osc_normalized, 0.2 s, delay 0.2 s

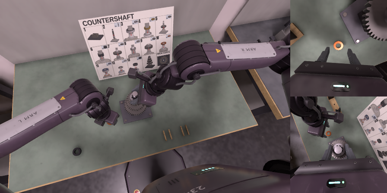R 420 67 1041, 17 47 -87, 94 -35 0, 41. L 389 200 905, 0 0 -100, -62 -79 1, 59. Base. Camera 222 103 1577, 33 -13 -94, -26 -96 5

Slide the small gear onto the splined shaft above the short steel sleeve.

[0.003, -0.001, -0.005, 0.000, 0.000, 0.000, 0.97, 0.000, 0.000, 0.000, 0.000, 0.000, 0.000, -0.08, 0.000, 0.000, 0.000]
